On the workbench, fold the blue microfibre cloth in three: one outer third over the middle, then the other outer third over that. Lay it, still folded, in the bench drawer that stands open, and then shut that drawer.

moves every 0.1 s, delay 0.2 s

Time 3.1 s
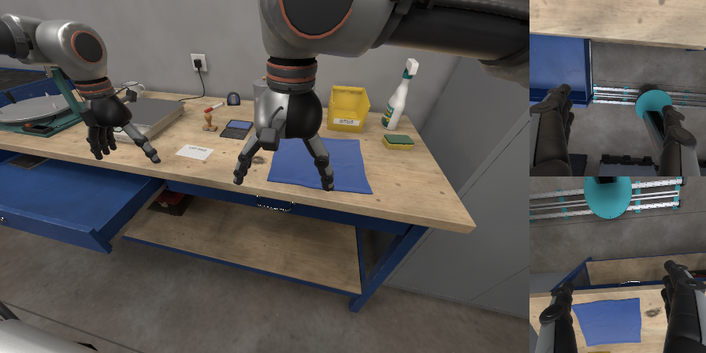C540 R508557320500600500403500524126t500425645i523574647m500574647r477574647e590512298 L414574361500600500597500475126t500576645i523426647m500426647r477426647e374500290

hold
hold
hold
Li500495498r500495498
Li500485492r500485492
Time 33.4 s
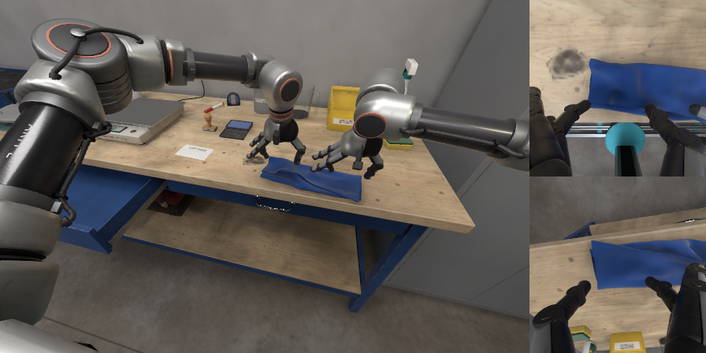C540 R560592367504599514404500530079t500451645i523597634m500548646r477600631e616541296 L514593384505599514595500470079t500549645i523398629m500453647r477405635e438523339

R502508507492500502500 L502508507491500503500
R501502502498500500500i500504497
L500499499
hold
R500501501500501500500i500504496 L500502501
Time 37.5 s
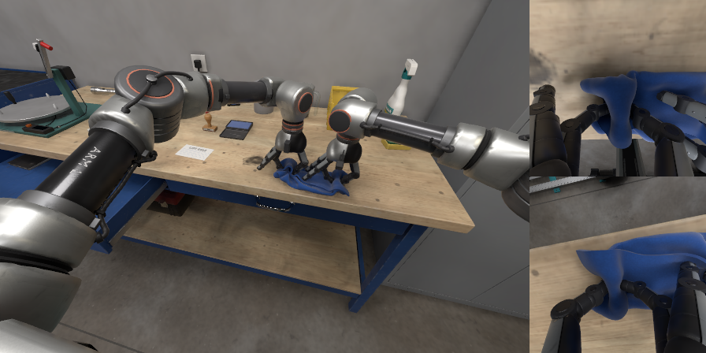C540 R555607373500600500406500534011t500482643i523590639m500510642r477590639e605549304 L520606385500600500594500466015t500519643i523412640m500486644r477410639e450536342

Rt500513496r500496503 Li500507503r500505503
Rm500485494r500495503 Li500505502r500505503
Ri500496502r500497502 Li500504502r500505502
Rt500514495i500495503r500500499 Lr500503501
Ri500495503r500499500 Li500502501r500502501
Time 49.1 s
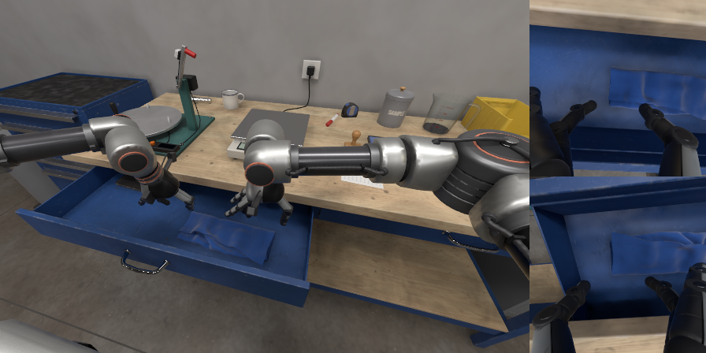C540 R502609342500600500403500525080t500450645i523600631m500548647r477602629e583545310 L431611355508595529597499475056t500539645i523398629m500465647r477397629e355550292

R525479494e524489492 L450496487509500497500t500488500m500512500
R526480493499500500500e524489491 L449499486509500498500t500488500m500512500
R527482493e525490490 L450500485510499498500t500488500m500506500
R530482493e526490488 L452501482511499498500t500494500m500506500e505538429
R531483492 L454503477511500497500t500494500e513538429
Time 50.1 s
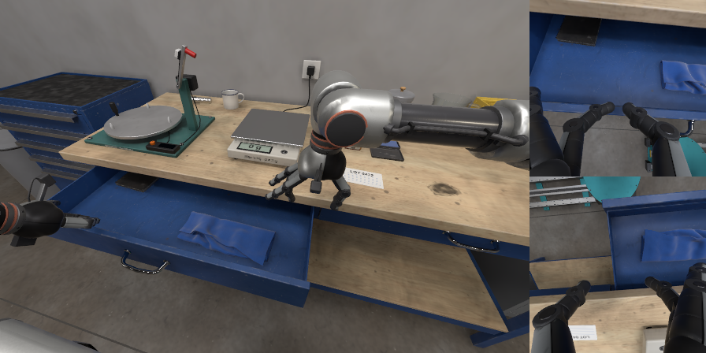C540 R530588334499600500403499525080t500450645i523600631m500548647r477602629e609534299 L384610334516577562597500475010t500516644i523398629m500488645r477398630e357586220

R506498499 L492542489510499497500e505466475
L496545502509499498500e500490495
L501540511507499498500e498510507
L504526515504500499500e491506516
L506513516e482490522
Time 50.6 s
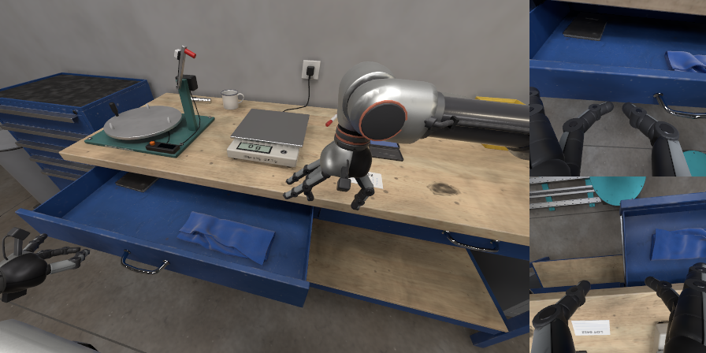C540 R539585332500600500403500525080t500450645i523600631m500548647r477602629e616533294 L378630324520559578597500475012t500516645i523397629m500486647r477397629e366580198

L506507517e478482528
L506503519e479482530
L505501519e481482529
L504499521
L504499522
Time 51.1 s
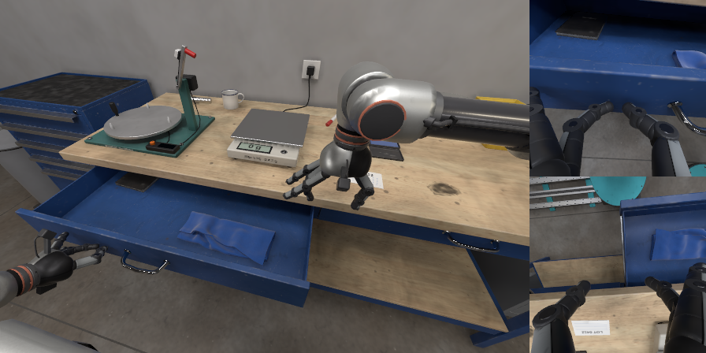C540 R539585332500600500403500525080t500450645i523600631m500548647r477602629e616533295 L381636333521558579597500475012t500515645i523397629m500486647r477397629e356573212

L505500523501499500500
L507500529504499499500
L509501535507500498500
L509500541508500498500
L509500544508500498500e490488555
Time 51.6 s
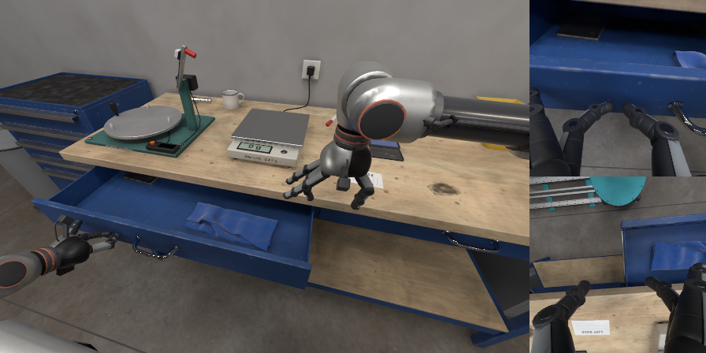C540 R539585332500600500403500525080t500450645i523600631m500548647r477602629e616533295 L383636344520555581597500476012t500515645i523397629m500486647r477397629e349566227

L510500544507500499500e491475568
L511501544507500498500e497478569
L510501544508499498500t500501501e503484566
L510501544509499498500t500501501e507490562
L511501544508500498500
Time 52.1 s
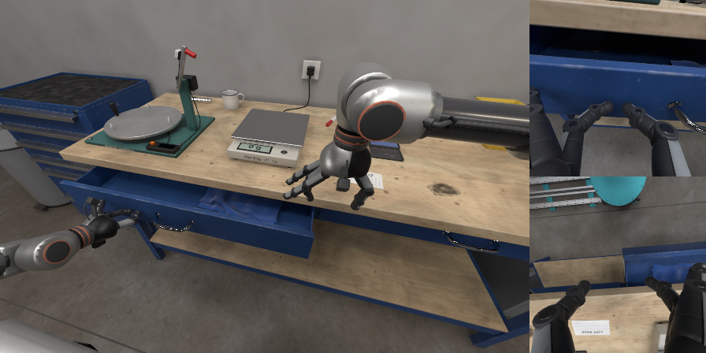C540 R539585332500600500403500525080t500450645i523600631m500548647r477602629e616533295 L389636367523542588597500475011t500515645i523397629m500486647r477397629e346563256

L512502544506500499500
L511501543504499499500e514507540
L510501539503499499500t500502501e514509532
L508501531503499499500
L506501522
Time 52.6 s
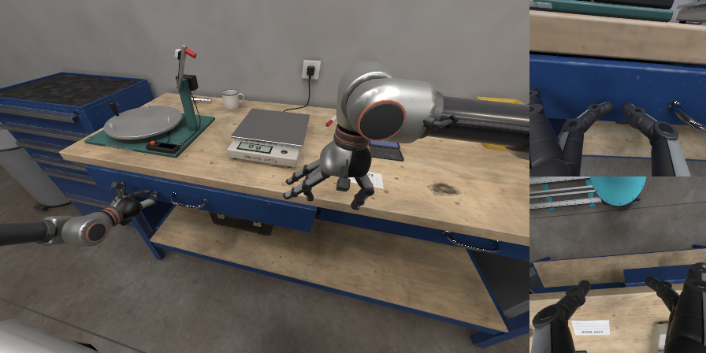C540 R539584332500600500403500525080t500450645i523600631m500548647r477602629e616533295 L395636390524529593597500475011t500515645i523397629m500486647r477397629e352561285

R500501500 L503500511501500500500
hold
L499500500
Lt500500499
Lt500499499
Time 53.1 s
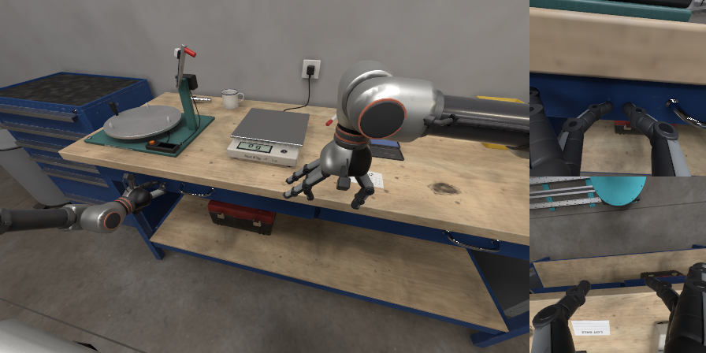C540 R539584332500600500403500525080t500450645i523600631m500548647r477602629e615533295 L398636400524526593597500475013t500516646i523397629m500486647r477397629e356563293

hold
L500500501
L501500504
L501500505
L501500505
L502500506
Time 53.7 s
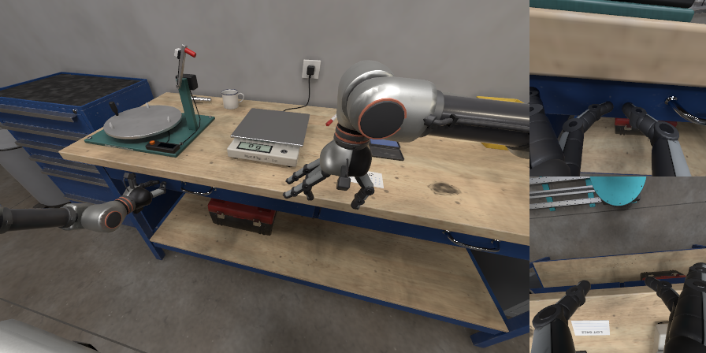C540 R539584332500600500403500525080t500450645i523600631m500548647r477602629e616533295 L398636402524526594597500475012t500516645i523397629m500486647r477397629e356564294

L502500506
L502500505
L501500505
L501500507
L502500509
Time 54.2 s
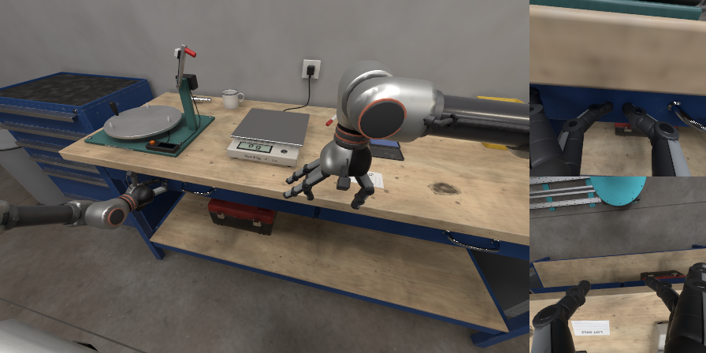C540 R539584332500600500403500525080t500450645i523600631m500548647r477602629e616533295 L398636404524526593597500475012t500516645i523397629m500486647r477397629e357564296

L500501501
Lt500500501
hold
hold
hold
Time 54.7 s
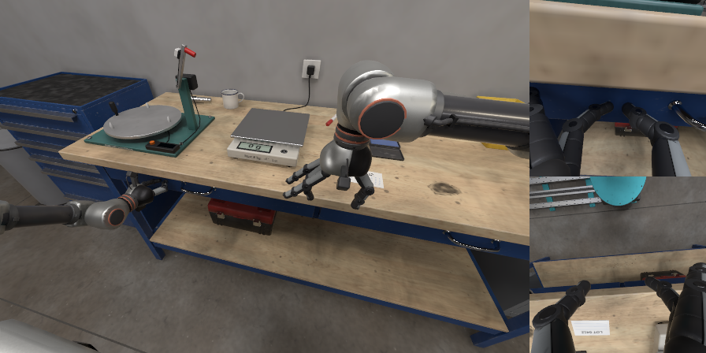C540 R539584332500600500403500525080t500450645i523600631m500548647r477602629e616533294 L398636404524526593597500475011t500515645i523397629m500486647r477397629e357564295

hold
L500499497t500504501m500497500
L498499491t500511501m500490500
L495500482t500515500m500486500
L493500474t500517500m500483500
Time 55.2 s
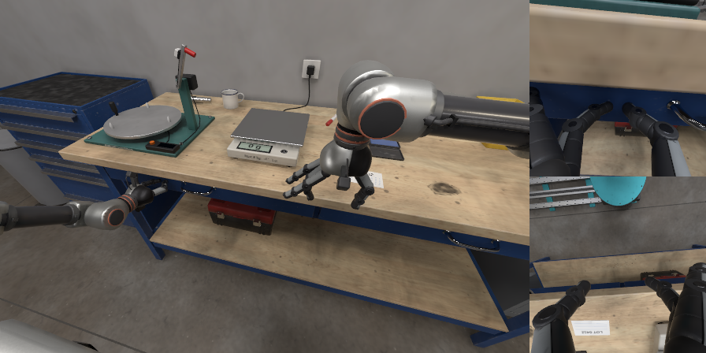C540 R539584332500600500403500525080t500450645i523600631m500548647r477602629e616533294 L398636402524526594597500475017t500518645i523397629m500483647r477397629e356564294

L491500466t500517499m500483500
L490500459
L489500457
L489500458
L490500462m500499500
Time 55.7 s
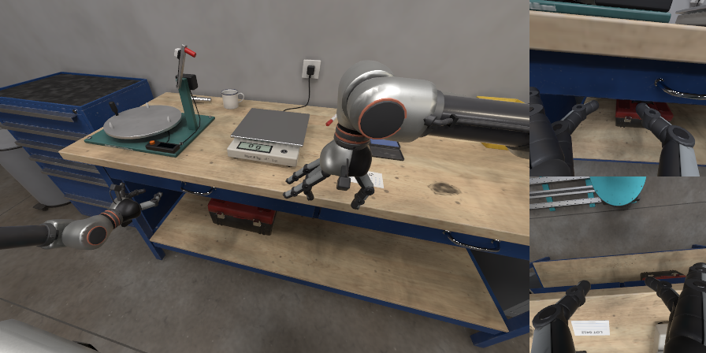C540 R539584332500600500403500525080t500450645i523600631m500548647r477602629e616533294 L394636385524526594597500476056t500537645i523397629m500463647r477397629e351562282

L491500467
L494500475
L496501482
L498501491
L499500498
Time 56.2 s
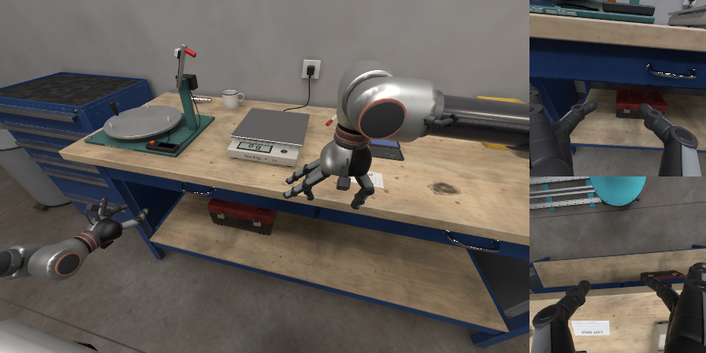C540 R539584332500600500403500525080t500450645i523600631m500548647r477602629e616533295 L389636367524526594597500475060t500539645i523397629m500462647r477397629e347558268

hold
hold
L500500500
hold
hold
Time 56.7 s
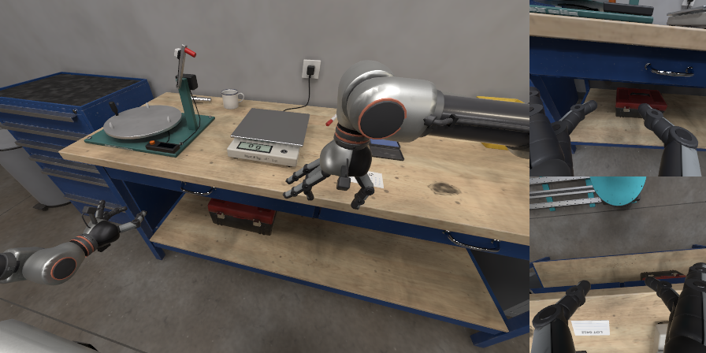C540 R539584332500600500403500525080t500450645i523600631m500548647r477602629e616533295 L389636366524526594597500475060t500539645i523397629m500462647r477397629e347557266

hold
hold
hold
hold
hold
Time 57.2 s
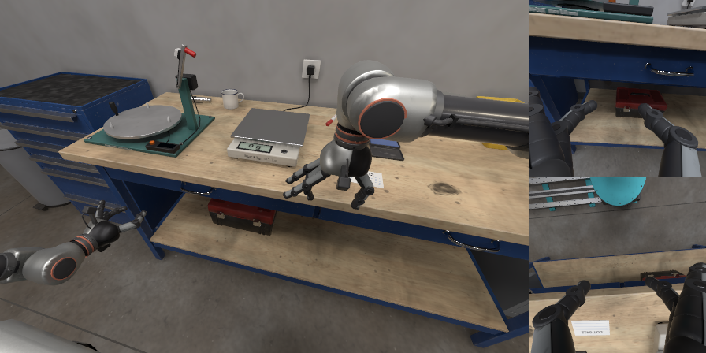C540 R539584332500600500403500525080t500450645i523600631m500548647r477602629e616533295 L389636366524526594597500475060t500539645i523397629m500462647r477397629e347557266

done
